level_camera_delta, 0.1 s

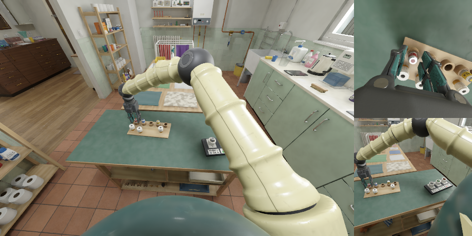R -301 585 625, 0 100 0, 100 0 -6, 38. Camera 644, 0 68 73, 100 0 0

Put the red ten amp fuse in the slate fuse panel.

R500500500500500500476
